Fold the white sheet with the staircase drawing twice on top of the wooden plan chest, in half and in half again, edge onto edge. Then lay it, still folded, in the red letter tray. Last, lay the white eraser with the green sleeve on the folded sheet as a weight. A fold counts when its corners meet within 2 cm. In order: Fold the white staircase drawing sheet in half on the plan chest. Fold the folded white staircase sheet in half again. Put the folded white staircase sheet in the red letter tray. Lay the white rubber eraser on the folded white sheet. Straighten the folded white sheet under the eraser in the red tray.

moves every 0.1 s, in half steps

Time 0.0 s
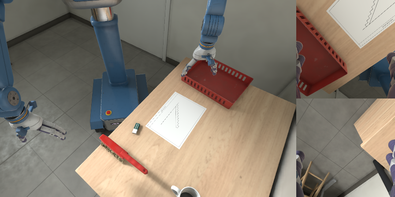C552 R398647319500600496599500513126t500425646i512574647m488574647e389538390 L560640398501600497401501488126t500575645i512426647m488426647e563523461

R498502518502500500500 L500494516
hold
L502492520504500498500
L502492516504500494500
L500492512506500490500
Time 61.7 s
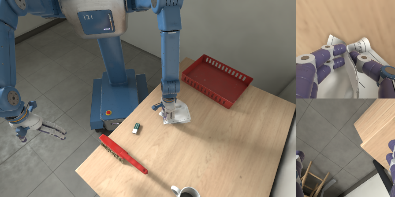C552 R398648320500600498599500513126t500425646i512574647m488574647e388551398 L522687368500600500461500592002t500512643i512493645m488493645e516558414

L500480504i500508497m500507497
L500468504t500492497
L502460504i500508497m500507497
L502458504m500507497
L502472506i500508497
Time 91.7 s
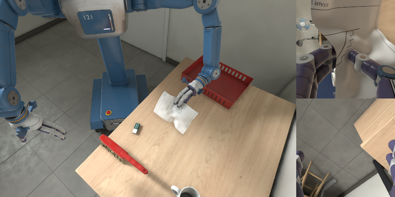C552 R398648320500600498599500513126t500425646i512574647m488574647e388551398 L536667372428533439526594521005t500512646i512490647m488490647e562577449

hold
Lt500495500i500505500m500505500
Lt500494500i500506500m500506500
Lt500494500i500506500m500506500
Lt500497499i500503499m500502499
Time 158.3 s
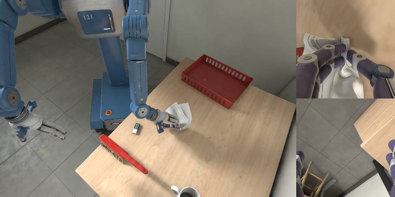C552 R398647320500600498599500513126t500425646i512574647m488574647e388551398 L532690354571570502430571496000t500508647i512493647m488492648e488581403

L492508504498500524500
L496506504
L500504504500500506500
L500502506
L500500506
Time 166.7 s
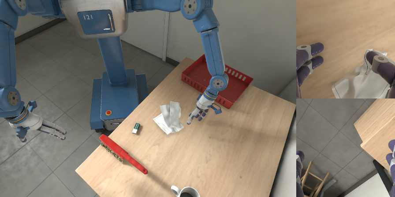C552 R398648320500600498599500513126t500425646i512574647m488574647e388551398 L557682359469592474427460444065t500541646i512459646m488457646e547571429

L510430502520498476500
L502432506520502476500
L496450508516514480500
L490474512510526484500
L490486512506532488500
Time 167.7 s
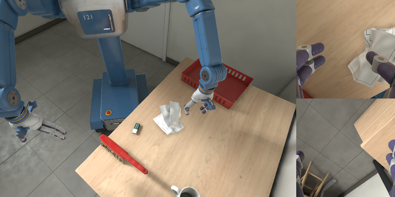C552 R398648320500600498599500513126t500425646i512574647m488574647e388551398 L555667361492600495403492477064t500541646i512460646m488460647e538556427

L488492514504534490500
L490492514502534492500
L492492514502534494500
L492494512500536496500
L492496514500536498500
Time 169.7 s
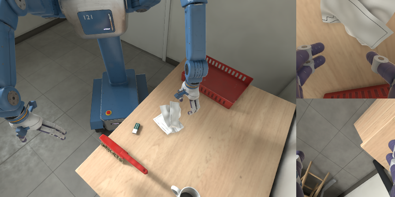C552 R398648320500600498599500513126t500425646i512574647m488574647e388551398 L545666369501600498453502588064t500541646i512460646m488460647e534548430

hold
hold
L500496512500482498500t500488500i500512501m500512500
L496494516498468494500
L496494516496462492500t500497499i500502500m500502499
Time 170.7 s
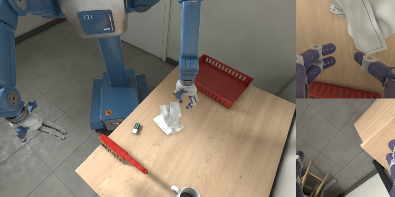C552 R398648320500600498599500513126t500425646i512574647m488574647e388551398 L543665372509600496419510558027t500521644i512477646m488477645e532544431

L496496516496462492500
L496496516498462492500t500503500
L496496516496462494500
L496496516496462494500
L496496516496462494500
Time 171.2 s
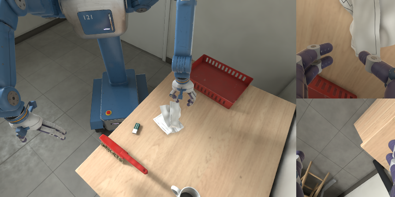C552 R398648320500600498599500513126t500425646i512574647m488574647e388551398 L542664374516599497405517526039t500529645i512472647m488472647e529542431

L496496516496462494500
L496498514496462494500
L496498514496464494500
L498498512498478496500
hold
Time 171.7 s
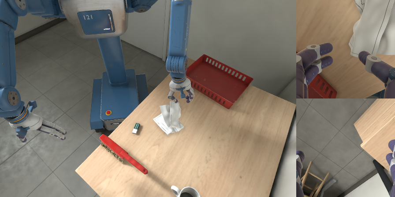C552 R398648320500600498599500513126t500425646i512574647m488574647e388551398 L540664376521598499402521496039t500529645i512472647m488472647e526540430

hold
hold
hold
L500510508500502496500
L498524510500502492500
L498528512502502490500
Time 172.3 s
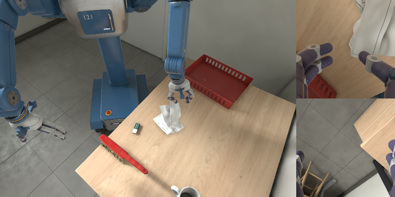C552 R398647320500600498599500513126t500425646i512574647m488574647e388551398 L540667377524597499403524497039t500529645i512472647m488472647e524542427

L498524510502502490500
L496524510500500490500
L494524508498500490500
L490524504500500490500
L486526500500500490500
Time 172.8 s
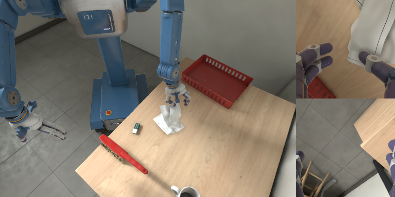C552 R398647320500600498599500513126t500425646i512574647m488574647e388551398 L539673377532595500405532498039t500529645i512472647m488472647e517546421

L482528500500498490500
L482530500500500490500
L484532500500500490500
L486532498498500490500
L486532500498500490500
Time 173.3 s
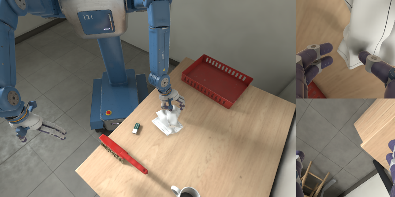C552 R398648320500600498599500513126t500425646i512574647m488574647e388551398 L534682375541591500409541497039t500529645i512472647m488472647e506553413

L490530500500500492500
L494526502500500494500
L496522504
L498518506
L500514506
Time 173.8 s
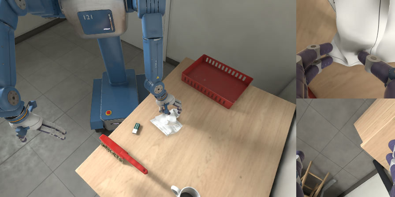C552 R398647320500600498599500513126t500425646i512574647m488574647e388551398 L532689375545589500411545498038t500528645i512472647m488472647e502560409

L502508504t500502501
Lt500503501
L502502506
Lt500504502
Lt500502501i500501500m500501500
L502502506500494500500t500498500i500504499m500504499
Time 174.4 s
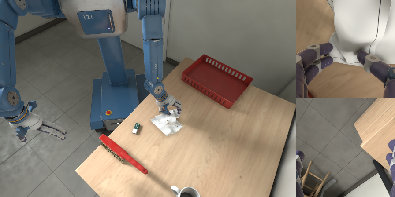C552 R398648320500600498599500513126t500425646i512574647m488574647e388551398 L532690375545590500411545498037t500526645i512472647m488472647e502561409

L500502506500488500500t500497499i500505499
L502502506498486504500t500497499m500504499
L502502506498486508500t500503501i500499500m500500501
L504502506498486514500m500499501
L504502506498492510500t500505502
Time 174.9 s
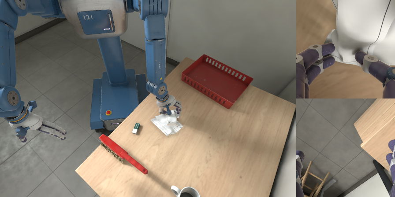C552 R398648320500600498599500513126t500425646i512574647m488574647e388551398 L532690375538592504409539487031t500523644i512475646m488475647e505561409

Lt500506502
hold
L500500506t500506502
Lt500506502
Lt500506502
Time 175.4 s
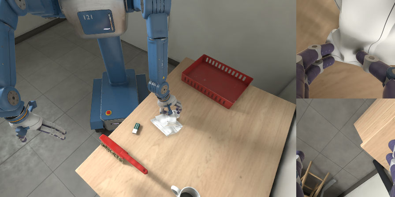C552 R398647320500600498599500513126t500425646i512574647m488574647e388551398 L532690375537593504408537485033t500525645i512475646m488475647e506560410

Lt500507502
hold
L502502506500500502500
L504502506502498506500t500507501
L506502508502496512500
L506504510498492518500
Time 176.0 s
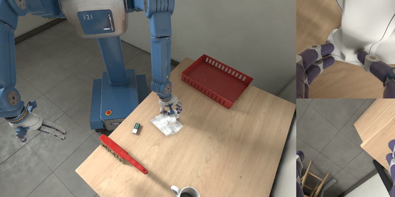C552 R398648320500600498599500513126t500425646i512574647m488574647e388551398 L532690376530595506406530484035t500527646i512474646m488475647e509560410

L508506510494488524500i500500501
L508506510494488526500
L508506510494492526500
L506506508494496526500
L506506508494498522500t500503501
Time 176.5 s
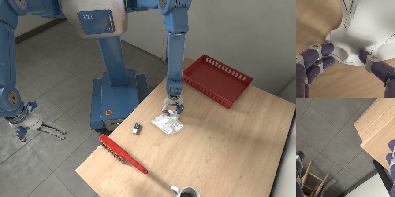C552 R398648320500600498599500513126t500425646i512574647m488574647e388551398 L533692376506600502403506475038t500530646i512475647m488475647e523560415

L506504508494500518500t500502500
L504504508496500516500t500501500
L504504506498500512500t500499500
L504502506498500508500t500499500
Lt500499500
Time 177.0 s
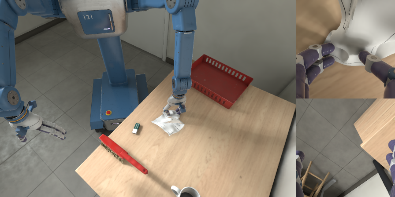C552 R398647320500600498599500513126t500425646i512574647m488574647e388551398 L533692376495600498403495475037t500529646i512475646m488475647e530561419

Lt500499500
Lt500498500
hold
Lt500498499
hold
Li500499500m500499499
hold
Lt500499500m500499500
Li500499501
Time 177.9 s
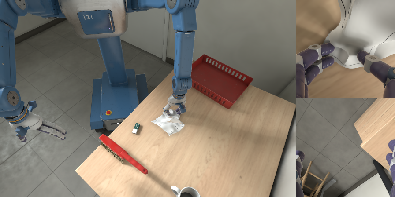C552 R398648320500600498599500513126t500425646i512574647m488574647e388551398 L533693376495600498403495475035t500527645i512475646m488474646e530562419

L500500506502500506500t500513500i500484501m500485500
L498496504502500518500t500519500i500479501m500480500
L496492502504498528500t500520499i500478500m500480499
L496490502505498534500t500513499i500480499m500489499
L498488500505496536500t500502500i500485499m500496500
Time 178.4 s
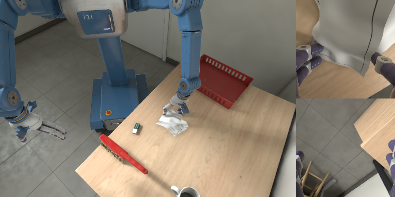C552 R398648320500600498599500513126t500425646i512574647m488574647e388551398 L531691375475597500406476474074t500547645i512457646m488454646e535564421

L502488500507494538500t500497501i500496501m500502501
L504490500507492534500t500485499i500512500m500511500
L504492502502492526500t500475496i500523498m500520498
L504494502502490522500t500470492i500528495m500525496
L506492502502490520500t500480495i500521496m500519497
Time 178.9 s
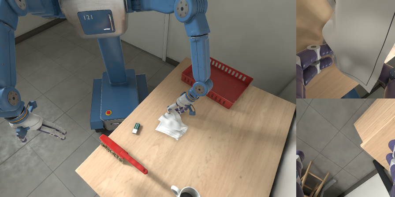C552 R398648320500600498599500513126t500425646i512574647m488574647e388551398 L532688374451587501417455466024t500518640i512479643m488476644e540571423

L508492502502486520500t500492499i500512499m500511499
L510492502500478524500t500502503i500504502m500503501
L510492502500474522500t500504504i500500503m500500502
L510494502500476516500t500504503m500499502
L506496502500480510500t500503502m500499501
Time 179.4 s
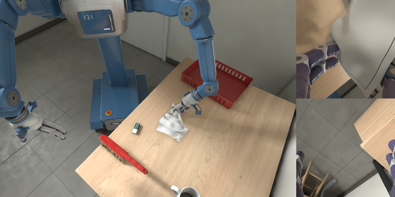C552 R398647320500600498599500513126t500425646i512574647m488574647e388551398 L533687373438578491434442452019t500518643i512484645m488481645e545576425

L504496502500480510500i500500501m500499501
L504494500500480508500t500502501i500499501
L506496502500480506500m500499501
L506496502500480506500
L506496502502480506500t500501501
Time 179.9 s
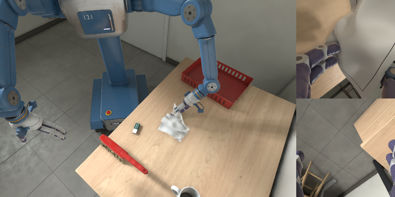C552 R398648320500600498599500513126t500425646i512574647m488574647e388551398 L534687371435573480448438441022t500520644i512484646m488479646e548577428

L506496502502480506500
L504496502502480506500
L504496502502480504500
L506496502502480504500
L506496502502476504500
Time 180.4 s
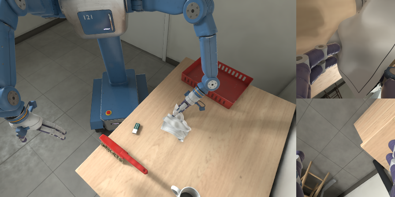C552 R398648320500600498599500513126t500425646i512574647m488574647e388551398 L535686370436570469463437432022t500521645i512484646m488479646e551577431

L508498500504468506500
L510498500506464508500
L510496500506462508500
L510496500504462506500
L508498502504464504500
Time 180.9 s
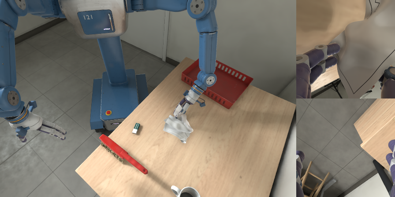C552 R398648320500600498599500513126t500425646i512574647m488574647e388551398 L538686368444568452492438422022t500521645i512484646m488479646e554575437

L508498502506466502500
L508498502508466502500
L510498502510466500500
L510498502510466500500
L508498502510468498500
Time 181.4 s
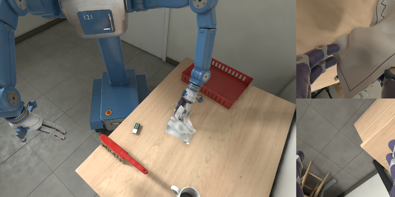C552 R398648320500600498599500513126t500425646i512574647m488574647e388551398 L540687368460572443518445418022t500521645i512484646m488479646e557572441

L506498502514470498500
L506500500518476498500
L504502500524480498500
L504502500520486498500
hold
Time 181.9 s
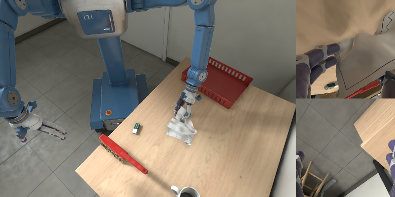C552 R398648320500600498599500513126t500425646i512574647m488574647e388551398 L541688366471581449532458415022t500521645i512484646m488479646e554568438

L502498504
hold
hold
hold
L502490512
L502478520500498500500
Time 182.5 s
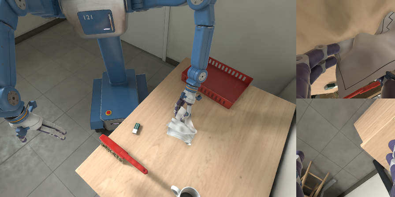C552 R398648320500600498599500513126t500425646i512574647m488574647e388551398 L541688367471581449532458415022t500521645i512484646m488479646e554568439

L504470528
L505462536
L507456540
L505454542498500502500
L505458542502504504500
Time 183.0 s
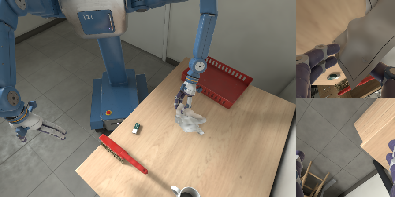C552 R398648320500600498599500513126t500425646i512574647m488574647e388552398 L541679373471580447534457416022t500521645i512484646m488479646e563567457

L505462540
L505462542506504502500
L501460544504502500500
L509468542504502496500
L505474534502502498500
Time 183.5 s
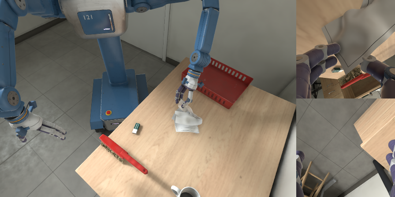C552 R398648320500600498599500513126t500425646i512574647m488574647e388552398 L542674378469581451532460414022t500521645i512483646m488479646e568572471

L494478526500498506500
hold
hold
Lt500504500i500493500m500497500
Lt500516500i500481500m500485500
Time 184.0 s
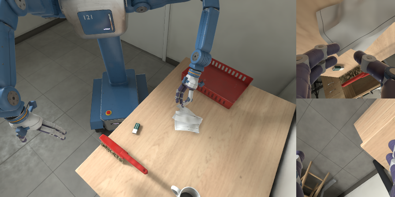C552 R398648320500600498599500513126t500425646i512574647m488574647e388551398 L542672378467581451531460414024t500522645i512482646m488479646e568572472

Lt500520500i500477500m500481500
Lt500515500i500483500
hold
hold
hold
hold
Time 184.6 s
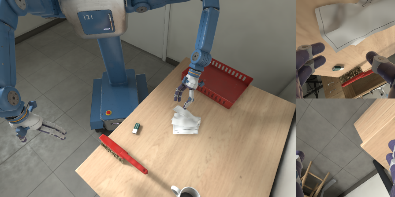C552 R398648320500600498599500513126t500425646i512574647m488574647e388551398 L542672378467581451531460414064t500541645i512460646m488460646e568572472

hold
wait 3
L498476524506510492500t500512500i500488500m500488500
L504472522514520482500
L508472516516528480500
L506476510516532482500i500496500
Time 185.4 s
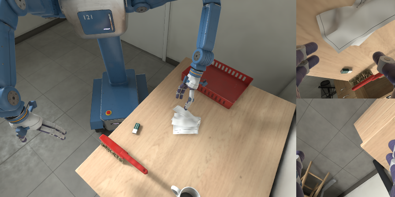C552 R398648320500600498599500513126t500425646i512574647m488574647e388551398 L543670378470588463513466407086t500552645i512449646m488449646e565564465

L506478506516532484500
L508480506516530484500
L508484506512530484500
L508486504510532484500
L508490506508534484500
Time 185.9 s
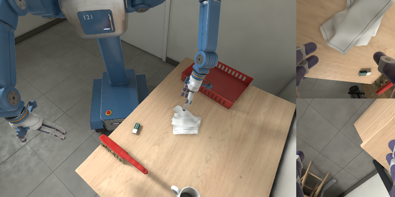C552 R398648320500600498599500513126t500425646i512574647m488574647e388551398 L545667376476595482480477405087t500553645i512448647m488449646e554554450

L508492506504536486500
L508494506502536488500
L508494504502534486500
L508494504502536486500
L508494504502536486500
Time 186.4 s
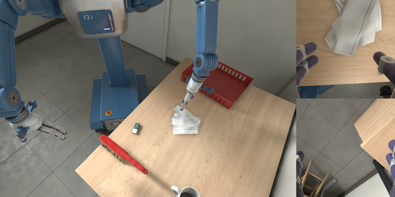C552 R398648320500600498599500513126t500425646i512574647m488574647e388551398 L547666375483598490447483417087t500553645i512448647m488449646e548551442

L508494504504534488500
L506494504504536486500
L506496504502536486500
L506496504502536486500
L508496504502536486500
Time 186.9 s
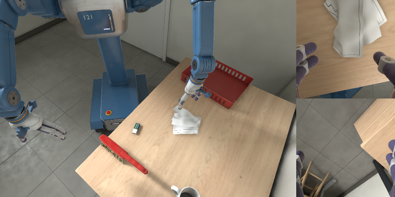C552 R398648320500600498599500513126t500425646i512574647m488574647e388551398 L548666374493600497421492440087t500553645i512448647m488449646e543549437

L506498506502534488500
L506500506502536488500
L506500506502536486500
L506498506500536488500
L506500506498536492500
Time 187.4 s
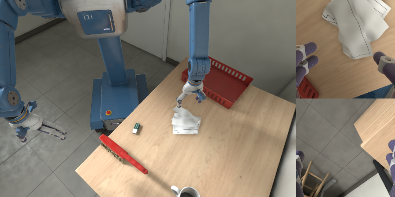C552 R398648320500600498599500513126t500425646i512574647m488574647e388551398 L549666373502600498405502470087t500553645i512448647m488449646e539548434

L506502506494536494500
L506504510494536494500
L508506510492538494500
L506508510492538496500
L504508510494536496500
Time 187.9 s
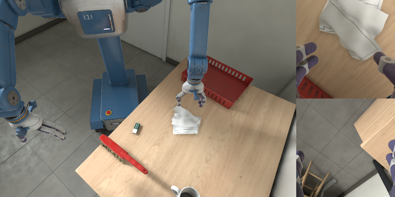C552 R398648320500600498599500513126t500425646i512574647m488574647e388551398 L551669373504599490400505504087t500553645i512448647m488449646e542548437

L506508510494536496500
L504508512494536496500
L504508514492538496500
L504508512492538496500
L504508514494538496500
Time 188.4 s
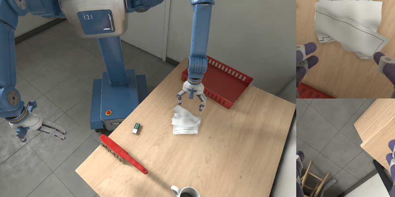C552 R398648320500600498599500513126t500425646i512574647m488574647e388551398 L552671373503598483408509538087t500553645i512448647m488449646e546551440

L504508514494536496500
L504508514492536496500
L504506514492538496500
L502506514494538496500
L502506516494536496500
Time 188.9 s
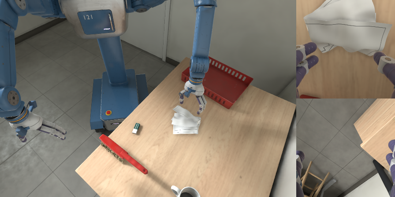C552 R398648320500600498599500513126t500425646i512574647m488574647e388551398 L553674373499597476427516567087t500553645i512448647m488449646e550554443

L502506516494534496500
L500502516496522496500
hold
L498494514
hold
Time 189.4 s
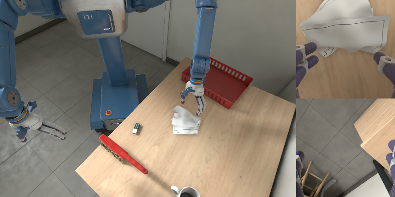C552 R398648320500600498599500513126t500425646i512574647m488574647e388551398 L553676374497596474437519575087t500553645i512448647m488449646e552556445

L500496514502500502500
L502502510510500510500
L502506504518502518500
L502512500522504522500
L502516500524506522500
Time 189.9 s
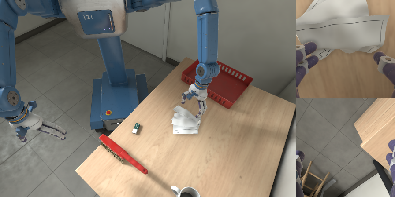C552 R398648320500600498599500513126t500425646i512574647m488574647e388551398 L554679373484598487437500578087t500553645i512448647m488448646e549558438

L502516502522506520500
L502516502518504516500
L506516506516504512500
L506516508514504512500
L506516508512502510500
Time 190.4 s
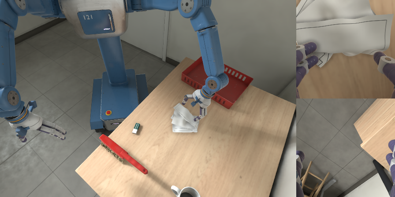C552 R398648320500600498599500513126t500425646i512574647m488574647e388551398 L554684373470595504443479579087t500553645i512448647m488448646e544569427

L506518510512502508500
L504516510508502506500
L502514510506500504500
L502512508
L502510508
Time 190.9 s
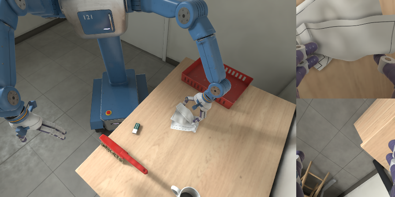C552 R398647320500600498599500513126t500425646i512574647m488574647e388551398 L555687373466594509445472579087t500553645i512449646m488449646e542577423

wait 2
Li500499500
Lm500498500
L502496508
L502474508m500498501
L502452508
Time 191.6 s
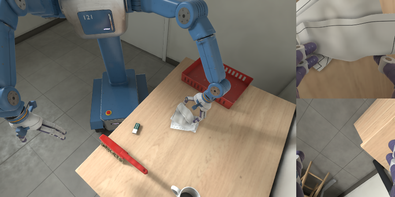C552 R398648320500600498599500513126t500425646i512574647m488574647e388551398 L555686373466594509445472579088t500553645i512448646m488448647e543576423

L502446510498496496500
L504452510492492492500m500501500
L504466508486486486500
L504478510482482484500
L504482512482482482500
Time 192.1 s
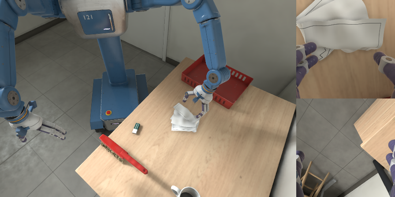C552 R398648320500600498599500513126t500425646i512574647m488574647e388551398 L555677373473596499438483576088t500553645i512448646m488448647e547563433

L504482512482482482500
L504482512480482482500
L502484514482482482500
L500488512488488488500
hold
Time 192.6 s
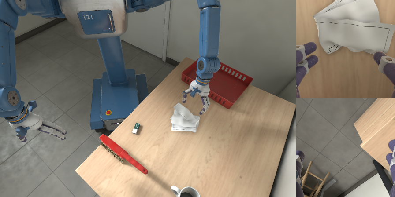C552 R398647320500600498599500513126t500425646i512574647m488574647e388552398 L556674373490597478425507566088t500553645i512448646m488448647e553556445

hold
hold
L500500512508488496500
L500504510514474492500
L498506506516470490500
